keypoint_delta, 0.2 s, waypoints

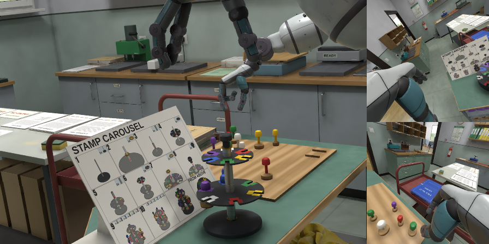R 148 448 1919, -9 94 -34, -97 -1 24, 20, tips 22 29 153, 23 86 155, 9 54 93. L 32 101 817, 0 100 0, 93 0 -37, 119, tips 21 14 152, 30 -130 154, 6 -130 154. Base. Camera 590, -2 25 97, 100 10 0

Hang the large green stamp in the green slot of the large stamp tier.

R498520487504500499496500501t500499501i500499500m500500500 B500500500
